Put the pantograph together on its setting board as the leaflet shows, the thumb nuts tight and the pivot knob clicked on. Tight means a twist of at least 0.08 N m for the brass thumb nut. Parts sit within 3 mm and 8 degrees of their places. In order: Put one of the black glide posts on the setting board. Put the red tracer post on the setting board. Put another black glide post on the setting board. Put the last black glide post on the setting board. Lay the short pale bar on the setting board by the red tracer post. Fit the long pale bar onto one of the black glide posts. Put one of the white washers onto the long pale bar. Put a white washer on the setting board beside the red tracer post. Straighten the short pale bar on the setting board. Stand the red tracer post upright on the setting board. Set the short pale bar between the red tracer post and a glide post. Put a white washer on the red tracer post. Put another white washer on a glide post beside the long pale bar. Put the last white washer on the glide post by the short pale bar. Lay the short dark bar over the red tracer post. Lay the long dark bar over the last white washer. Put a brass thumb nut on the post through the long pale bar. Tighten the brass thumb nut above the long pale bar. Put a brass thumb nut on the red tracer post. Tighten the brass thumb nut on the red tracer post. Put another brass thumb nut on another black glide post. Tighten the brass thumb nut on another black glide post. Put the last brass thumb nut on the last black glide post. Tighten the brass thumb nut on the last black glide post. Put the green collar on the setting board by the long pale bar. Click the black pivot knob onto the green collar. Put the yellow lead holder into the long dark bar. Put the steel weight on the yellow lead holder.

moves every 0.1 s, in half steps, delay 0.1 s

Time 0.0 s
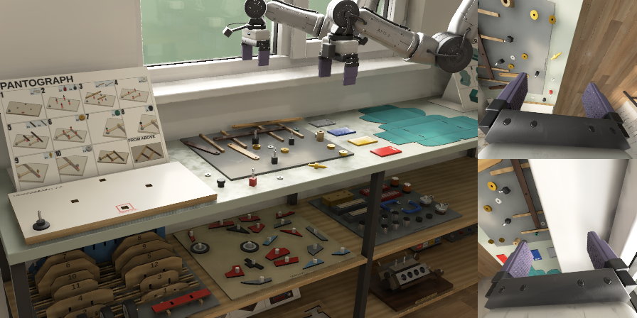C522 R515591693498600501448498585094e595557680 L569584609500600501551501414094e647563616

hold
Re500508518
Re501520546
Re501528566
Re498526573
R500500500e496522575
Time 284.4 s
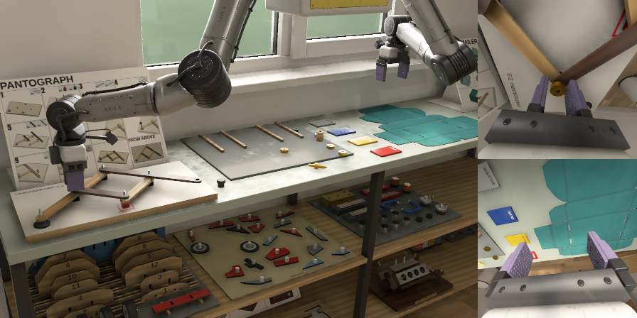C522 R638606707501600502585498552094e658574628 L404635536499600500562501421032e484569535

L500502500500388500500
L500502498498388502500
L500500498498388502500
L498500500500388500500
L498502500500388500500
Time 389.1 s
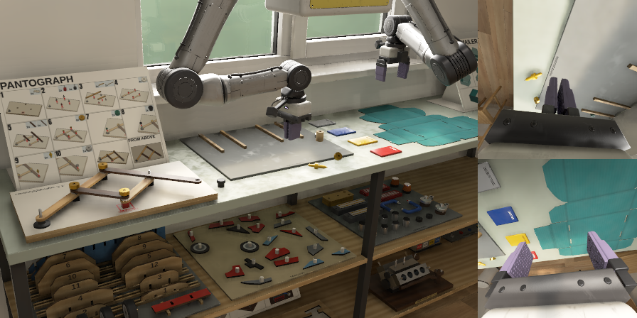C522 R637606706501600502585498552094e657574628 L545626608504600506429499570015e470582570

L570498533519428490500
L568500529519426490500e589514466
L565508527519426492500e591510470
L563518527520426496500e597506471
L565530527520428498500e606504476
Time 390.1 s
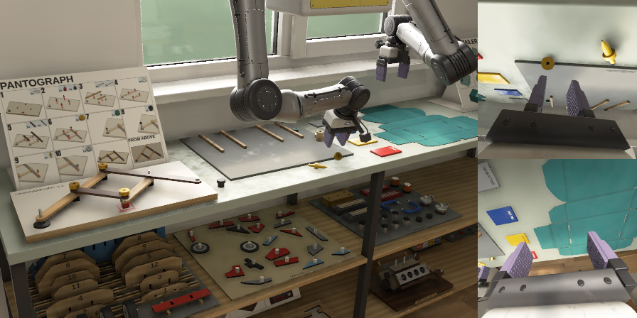C522 R638606707501600502585498552094e657574628 L576636622483592535410500457037e518585560

L506506501504490500500
L502502500
L500500500500500500500
hold
hold
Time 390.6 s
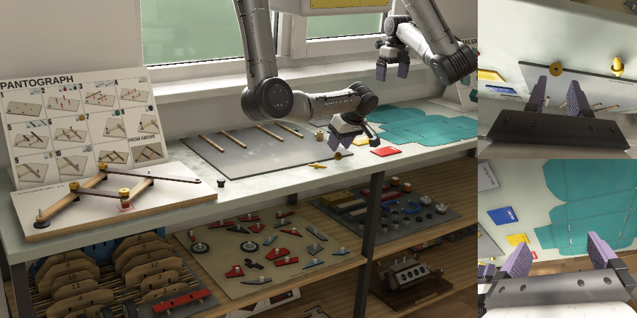C522 R638606707501600502585498552094e657574628 L578637622480591536413501450037e520585560

L502502502502500502500
L504506504506500503500
L504518504509500505500
L504530502509500505500
L502534500506500503500
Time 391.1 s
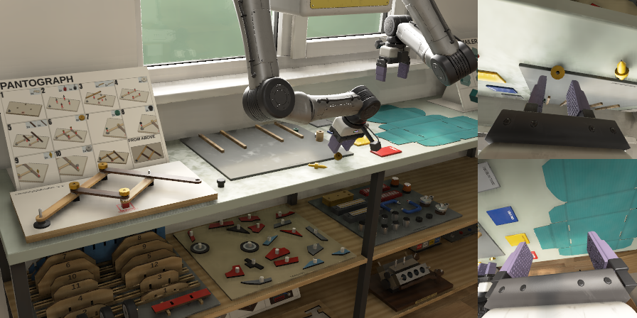C522 R638606707501600502585498552094e657574628 L579641623477588541413501450037e521585561

L500534498
L498524498
L498514500
hold
hold
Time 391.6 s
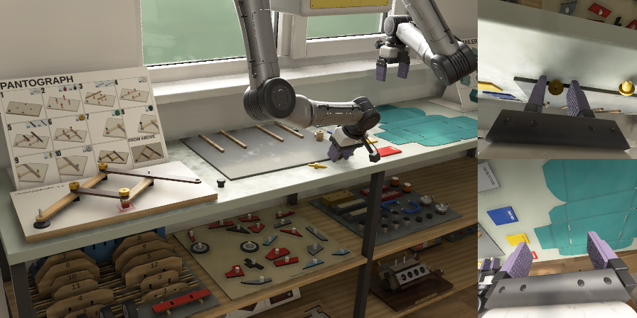C522 R638606707501600502585498552094e657574628 L578646623477588542413501450037e521586563

hold
L500500500500500500463
hold
hold
hold
hold
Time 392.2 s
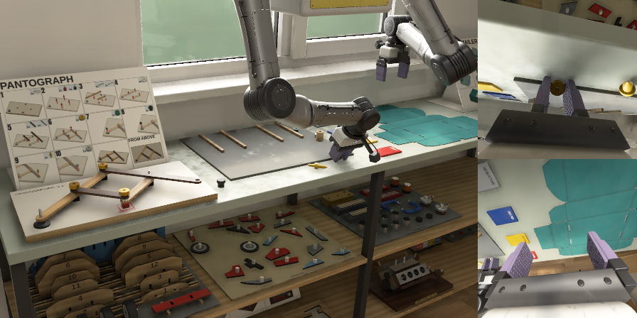C522 R638606707501600502585498552094e657574628 L578646623477588542413501450024e521586563

hold
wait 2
L498492502
L496484500
L483470494498500498500e479498488
L466456486496500498500e463496478
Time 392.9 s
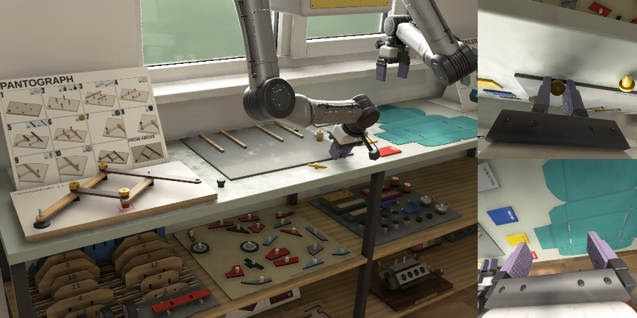C522 R638606707501600502585498552094e657574628 L577643622477588542413501450024e519585561

L445440478494500497500e448492463
L430432469489500495500e436486453
L411442459487500493500e418480449
L396458451487500493500e402472448
L385476446485498494500e390466452
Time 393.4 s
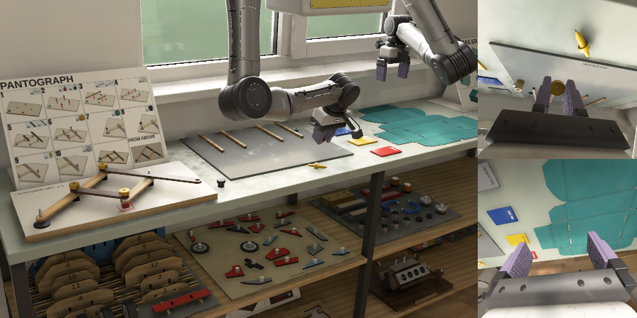C522 R638606707501600502585498552094e657574628 L558628614483593533413501451024e500581550

L383490442483498494500e385456456
L383496442483500492500e379446461
L383496442485500492500e374436467
L381498443485500492500e373428476
L380500447483500492500e376418485
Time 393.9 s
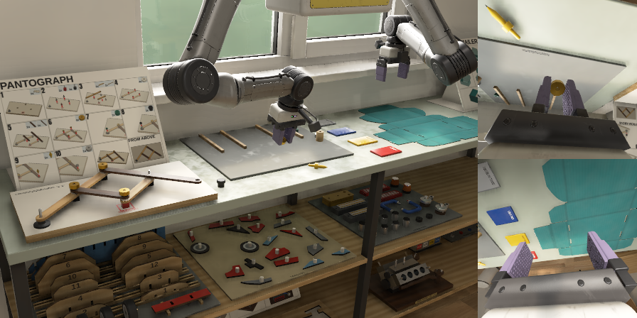C522 R638606706501600502585498552094e657574628 L527626598490598519413501450024e468566540

L384500450483500492500e383412495
L384500452483500490500
L382502451483500490500
L380504449483498492500
L380504449483500492500
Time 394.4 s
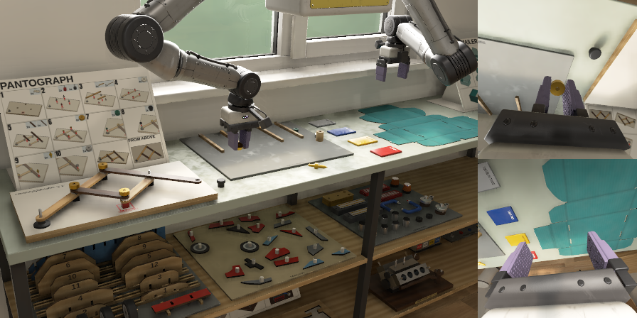C522 R638606707501600502585498552094e657574628 L496627585498600504414500450024e440540541

L378504449485500492500
L378502449485500492500
L382502447483500490500
L385504446483500490500
L388506448485500492500
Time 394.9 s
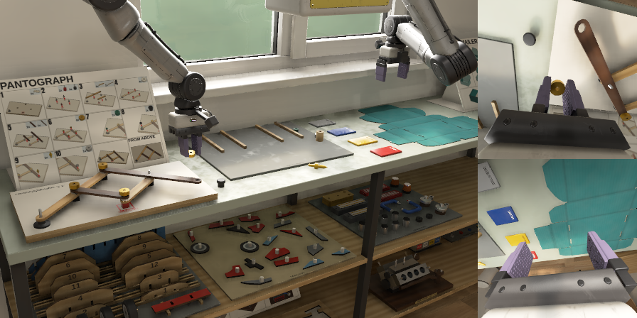C522 R638606707501600502585498552094e657574628 L465628571507599489414501450024e426515546

L400506453487500493500
L417506459487500493500
L444508468
L468508479496500498500
L489506489
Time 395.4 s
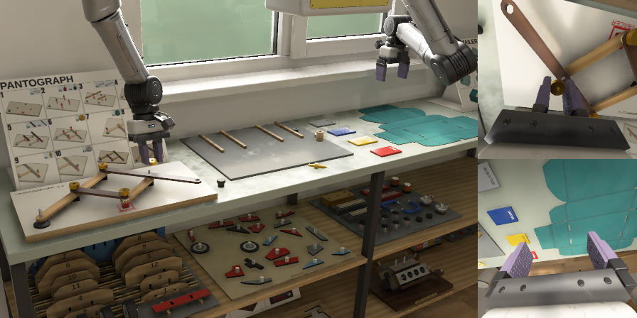C522 R638606707501600502585498552094e657574628 L446630562511598481414500450024e424508547

L498502496
hold
hold
L500500498498500498500
L500504496496500496500
L499506494494500497500
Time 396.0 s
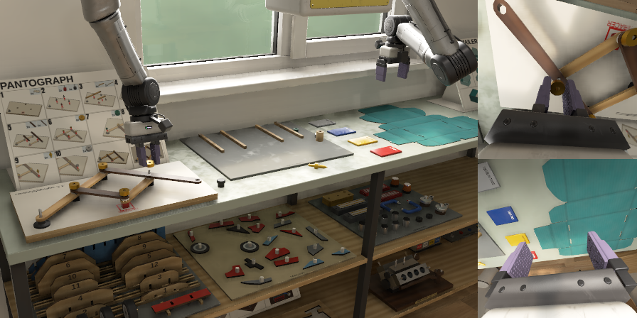C522 R638606707501600502585498552094e657574628 L446630561512597480414500450024e424508547

L501506494492500497500
L502506496494500497500
L500508500
L500510500
L500510500
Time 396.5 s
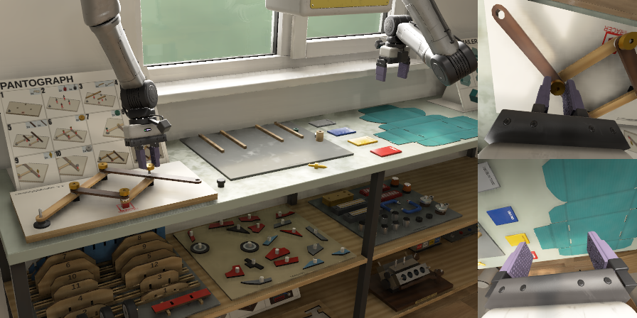C522 R638606707501600502585498552094e657574628 L446632560515596475414500450024e425511547

L500508498
L498506500
L498506500
hold
hold
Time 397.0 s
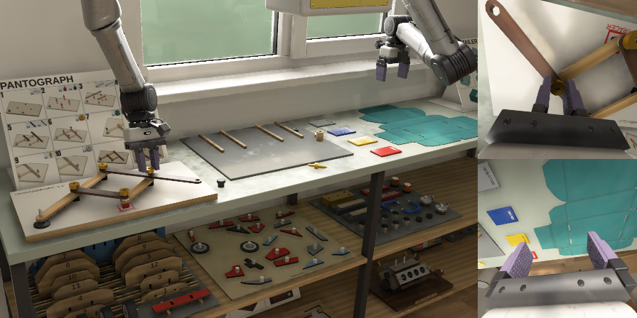C522 R638606707501600502585498552094e657574628 L445634560515596475414500450024e425512547

hold
L500500500500500500514
L500500500500500500509
hold
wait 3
L500500498504500502500
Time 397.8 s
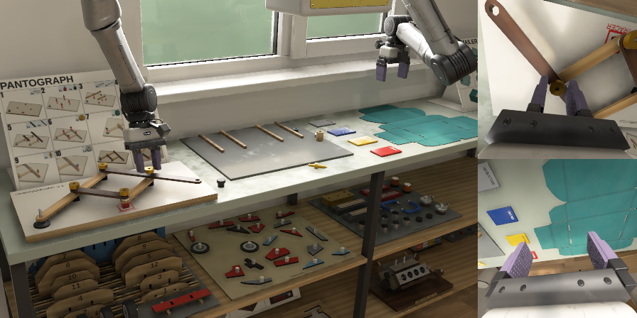C522 R638606707501600502585498552094e657574628 L445634560515596475414500450033e425512547

L500500498509500505500
L500500498515500510500
L500500500522500514500
L500498500526500513500
L502498500526500513500
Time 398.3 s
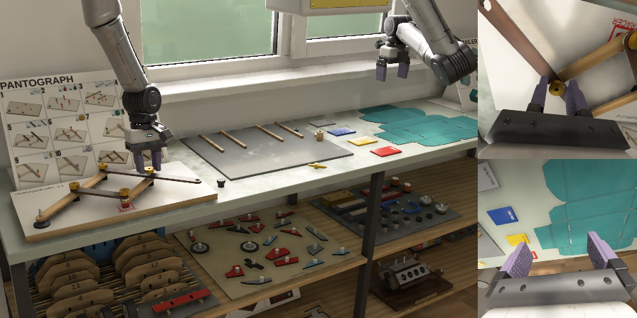C522 R638606707501600502585498552094e657574628 L445634560506599490414500450033e425510546

L500500500521500510500
hold
L498502502504500502500
hold
hold
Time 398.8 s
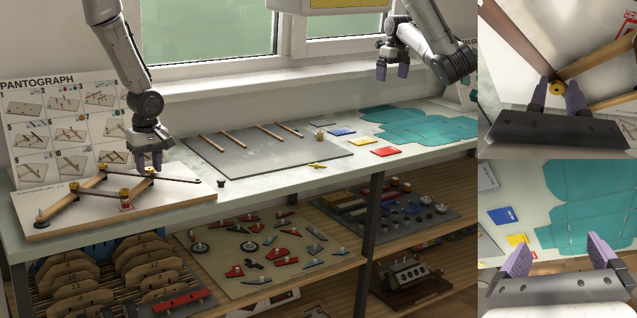C522 R638606707501600502585498552094e657574628 L445634560501600500414501450033e425509546

hold
L500500500500500502467
hold
L500500500500500500500
hold
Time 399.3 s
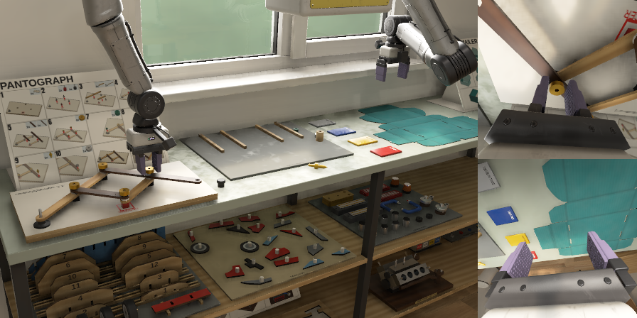C522 R638606707501600502585498552094e657574628 L445634560501600500414501450024e425509546

hold
hold
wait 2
L500500498500544500500
L500500498500586500500
L500502498500606500500
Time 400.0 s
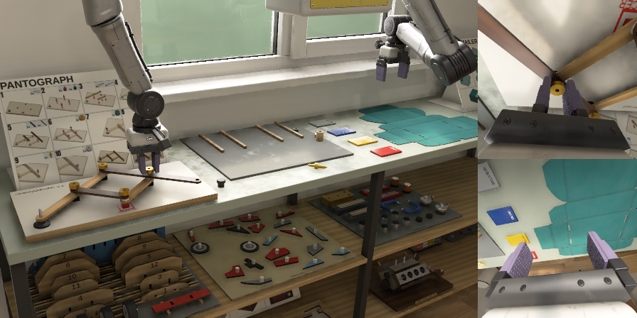C522 R638606707501600502585498552094e657574628 L445634560501600500403501477024e425509546

L500500498500608500500
L500500498500608500500
L500500498500608500500
L500500498500608500500
L500500498500608500500
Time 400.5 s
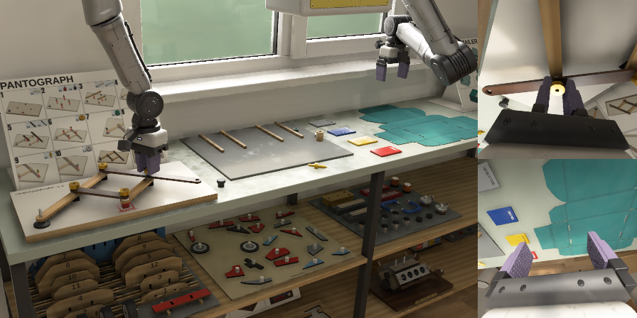C522 R638606707501600502585498552094e657574628 L446634560501600500427501568024e425509546

L502500498500608500500
L504500498498608500500
L504500498498608500500
L504500498500608500500
L504500496500608500500
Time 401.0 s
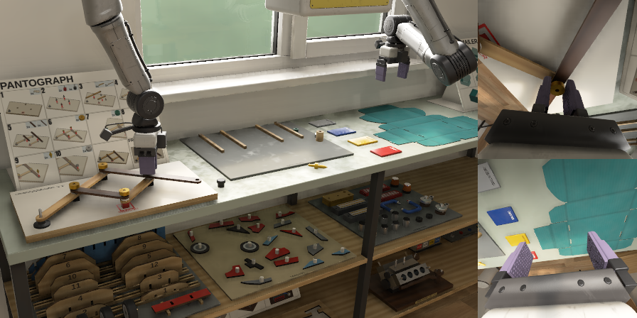C522 R638606707501600502585498552094e657574628 L446634559500600500516500599023e425509546

L502500496498608500500
L500500498498608500500
L500500498498608500500
L500500496500608500500
L500500498500608500500
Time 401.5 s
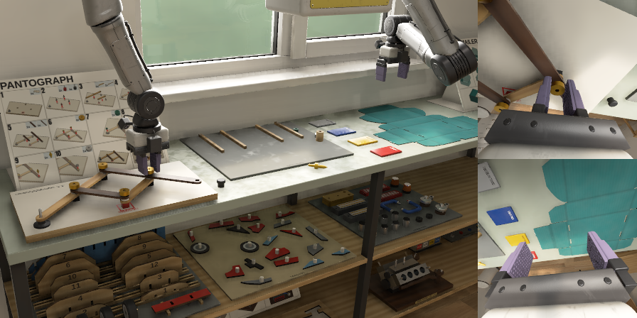C522 R638606707501600502585498552094e657574628 L446634559499600500591500542023e425509546

L498500498500608500500
L500500498500608500500
L500500498500608500500
L502500500500602500515
L502500500500564500508
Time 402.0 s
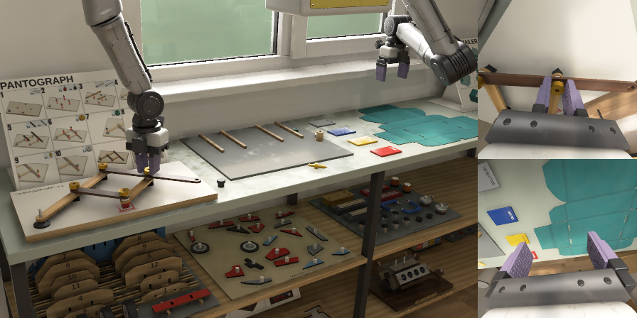C522 R638606707501600502585498552094e657574628 L445634558499600501586501450023e425509546

L502500500500524500500
hold
hold
hold
L500500500500492500500
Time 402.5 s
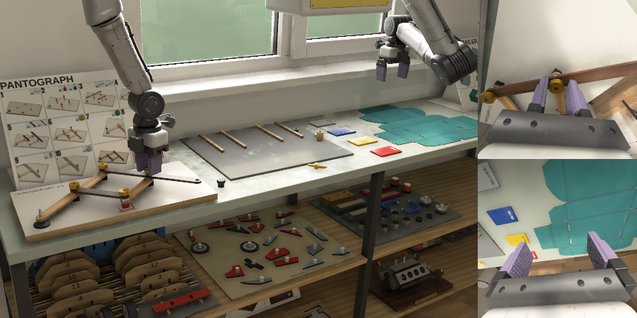C522 R638606707501600502585498552094e657574628 L445634558499600501580501441031e425509546

L500500500500456500500
L500500500500416500500
L500500500500396498500
L500500502500392500500
L498500502500392500500
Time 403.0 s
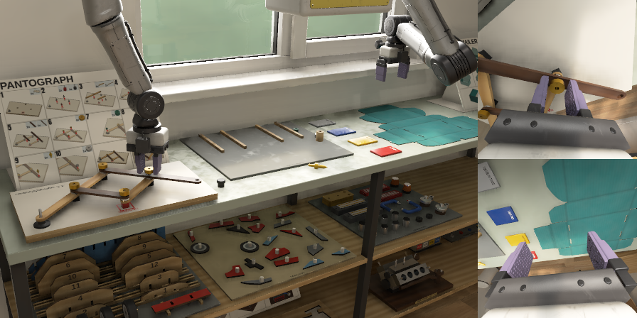C522 R638606707501600502585498552094e657574628 L446634558499600500600500506031e425509546

L500500500500392500500
L498500500500392500500
L500500500500392500500
L500502500500392500500
L500502500500390500500
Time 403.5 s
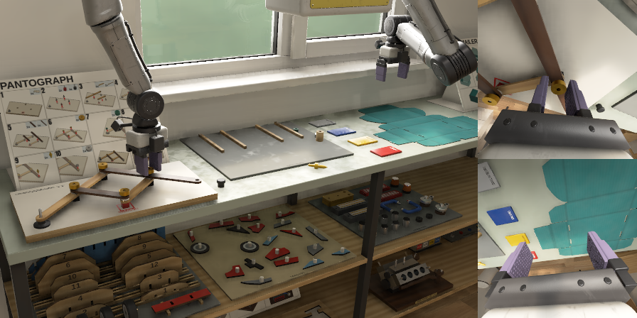C522 R638606707501600502585498552094e657574628 L446634559500600500551500586031e425510546

L500500500498390500500
L500498500498390500500
L500498500500392500500
L500500498500392500500
L500500498500392500500
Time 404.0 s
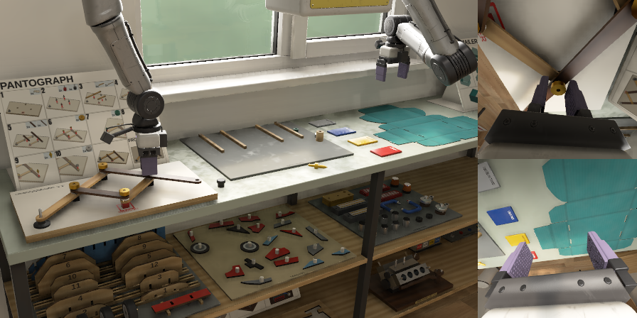C522 R638606707501600502585498552094e657574628 L446634559500600499456501590031e425509546

L500500500500390500500
L502500500500392500500
L500500502500392500500
L502500500500392500500
L500500500500390500500
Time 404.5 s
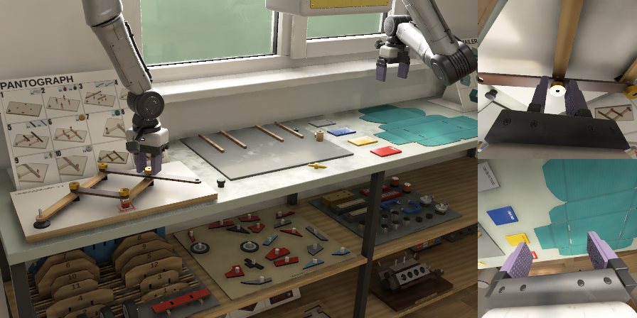C522 R638606707501600502585498552094e657574628 L446634560501600500401501513031e425509546

L500498500500390500500
L500498500500392500500
L500500500500392500500
L500502498500390500500
L498500500500390500500
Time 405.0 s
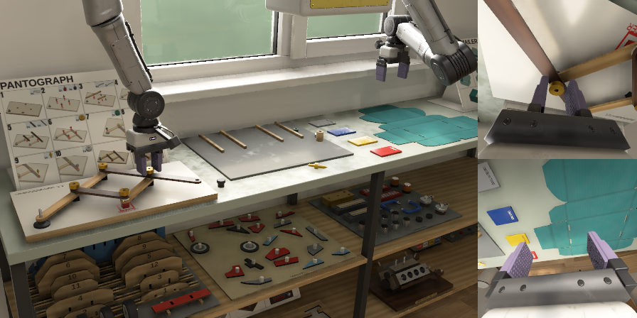C522 R638606707501600502585498552094e657574628 L445634560501600501435501424031e425509546

L498500500500400500469
L500500500500436500500
L500500498500474500500
hold
hold
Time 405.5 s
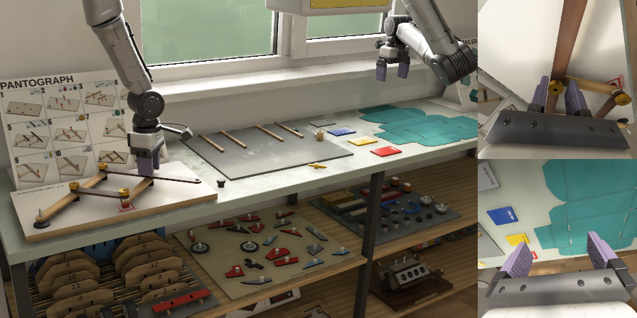C522 R638606707501600502585498552094e657574628 L445634559500600501478501402025e425509545

L500500500
L500500500500508500500
L500500500500544500500
L500500500500584500500
L500500500500606500500
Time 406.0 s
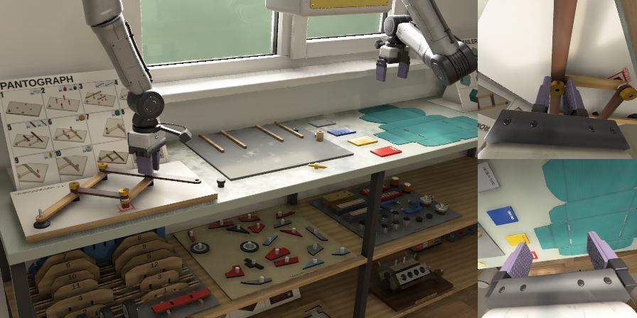C522 R638606707501600502585498552094e657574628 L445634560500600501450501413024e425509546

L500500500500608500500
L500502500500608500500
L500502500500608500500
L502500500498610500500
L502500500498610500500
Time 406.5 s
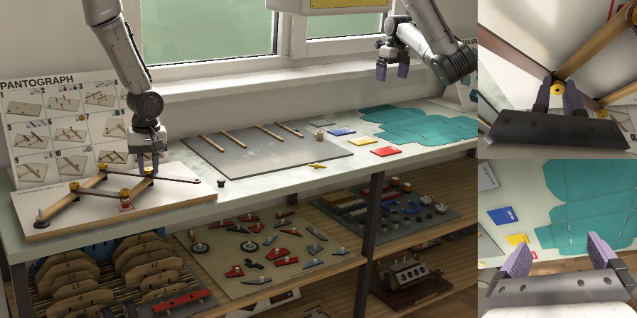C522 R638606707501600502585498552094e657574628 L445634560501600500400501494024e425509546

L502500500500610500500
L502500500500608498500
L502500498500608498500
L502500498500608500500
L504500498500608500500
